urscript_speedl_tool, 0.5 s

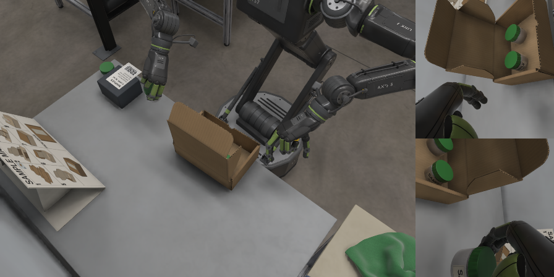R -206 860 724, -47 88 -5, 12 1 -99, 45, tips 15 12 124, 25 74 126, 5 71 125, -10 43 55, -22 42 51. L 210 844 466, 1 88 -47, 100 1 4, 83, tips 15 3 124, 24 -96 125, 7 -95 126, -10 -40 66, -21 -39 59. Base. Camera 1801, -2 85 53, 100 2 0

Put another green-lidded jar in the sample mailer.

speedl(in_tool([0.164, 0.064, -0.087, -0.16, 0.01, -0.29]), a=5) # right
rq_move(174) # right
set_thumb([0.000, -0.010, 0.004]) # right
set_index([0.000, 0.004, 0.000]) # right
set_middle([0.002, 0.004, 0.002]) # right
set_ring([0.000, 0.000, 0.000]) # right
set_little([0.000, 0.000, 0.000]) # right
speedl(in_tool([0.000, 0.001, 0.001, 0.00, 0.00, 0.00]), a=5) # left
rq_move(33) # left
set_thumb([0.000, 0.000, 0.000]) # left
set_index([0.000, 0.000, 0.000]) # left
set_middle([0.000, 0.000, 0.000]) # left
set_ring([0.000, 0.000, 0.000]) # left
set_little([0.000, 0.000, 0.000]) # left
set_base([0.000, 0.000, 0.000])
